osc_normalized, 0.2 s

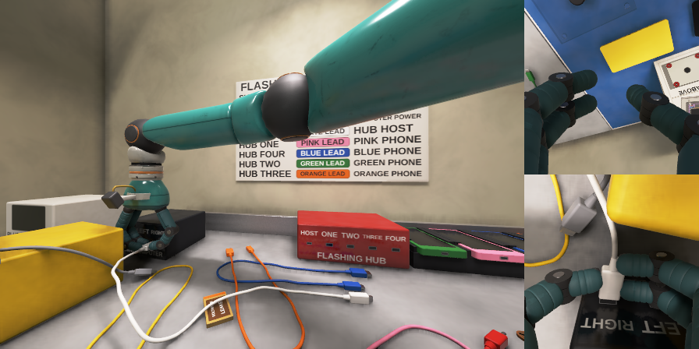R 610 26 34, 2 0 -100, 51 86 1, 10, tips 0 -15 129, 12 11 130, -12 13 131. L 335 436 235, 19 9 -98, -44 90 0, 24, tips 0 21 146, 12 -20 147, -12 -20 147. Base. Head -25 0. Camera 180 -38 191, 91 -42 0, -42 -91 0

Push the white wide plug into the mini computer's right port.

[0.018, -0.011, 0.002, 0.000, 0.000, 0.000, 1.00, 0.000, 0.000, 0.000, 0.000, 0.000, 0.000, 0.000, 0.000, 0.000, 0.000, 0.000, 0.000, 0.000, 0.000, 0.000, 0.63, 0.000, 0.000, 0.000, 0.000, 0.000, 0.000, 0.000, 0.000, 0.000, 0.000, 0.000, 0.000, 0.000, 0.000]
